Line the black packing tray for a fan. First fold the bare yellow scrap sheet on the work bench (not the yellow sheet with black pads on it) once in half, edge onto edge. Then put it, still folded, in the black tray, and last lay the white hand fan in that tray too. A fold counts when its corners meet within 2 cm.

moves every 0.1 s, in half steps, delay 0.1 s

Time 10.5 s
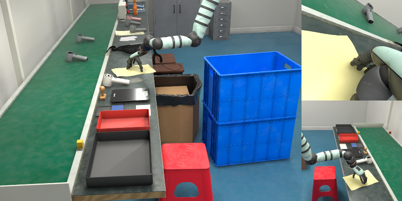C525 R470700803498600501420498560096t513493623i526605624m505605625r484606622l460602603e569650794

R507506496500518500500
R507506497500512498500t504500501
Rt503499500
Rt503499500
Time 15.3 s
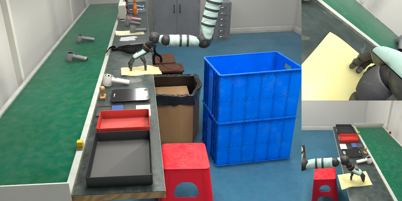C525 R476699803498600500400498504085t517497625i525597626m505597625r485597622l462595607e586655805

hold
R508508500t500493499
Rt499495499
Rt499496499
Rt498497499
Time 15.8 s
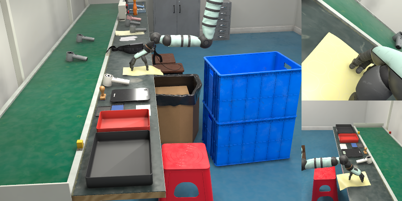C525 R477699803498600500400498507088t517493624i525597626m505597625r485597622l462595607e588656804

Rt498497499
Rt498498499
Rt498498500
Rt498502500i500499500m500498500r500499500l500499500
R506494499t498508501i500496500m500495500r500495500l501496502
R506482499t499511501i499493500m500492500r501492500l501494502
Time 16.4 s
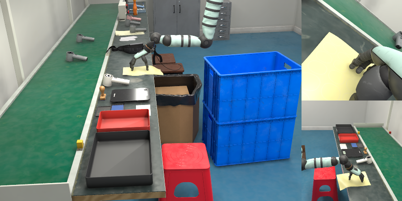C525 R477699803498600500400498507086t516495624i525596626m505596625r485596622l462594607e588656804

R504476499501498496500t500513501i499491500m500490501r501490500l502491502
R503478497500494492500t500512500i499490500m500489500r501490500l502490501
R504484493498492489500t500510500i499489500m500489500r501490500l502490500
R506492493499490487500t500509500i499489500m500489500r501490500l502491500
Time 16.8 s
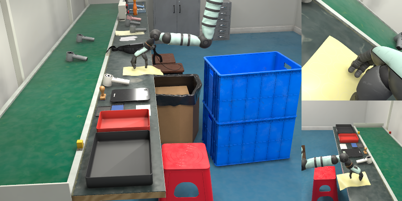C525 R479695802502600500400502504058t515510625i524584626m505583625r486584622l465582609e587656804

R504496493500490484500t500510500i499489500m500489500r501489500l502491500
R505498495500490484500t500509500i499490500m500490500r501489500l501495500
R505502495501492488500t500509500i499494500m500495500r500495500l501495500
R505508497500496492500t500503500i500495500m500496500r500496500l501495500
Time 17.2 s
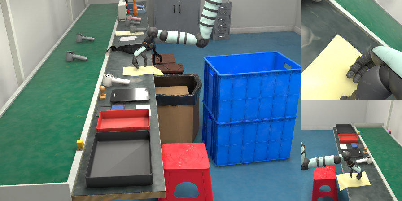C525 R480694801513599501401513496033t515522625i523570626m505569625r487570622l467572609e582655805

R503510495i500498500m500499500
R500510498t501511497i499492498m500495499r500498500
R500512498t500502500i500499500m500499500
R500512500
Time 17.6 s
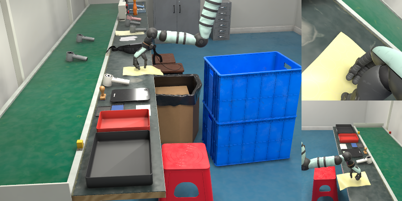C525 R481696800516599501401516495020t516529623i522564625m505565625r487568622l468568609e581654806

R500512500t499497501
R500512500m500501500
R500508500
Ri500501500
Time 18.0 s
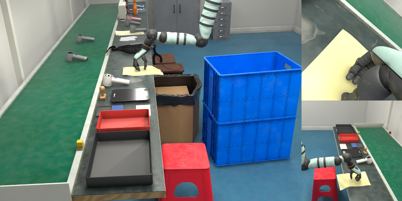C525 R481698800516599501401516495024t515527624i522565625m505567625r487567622l468568609e581654805

hold
Ri500502500
Ri500503500
R504502501
R514502501
R526502502
R534504502
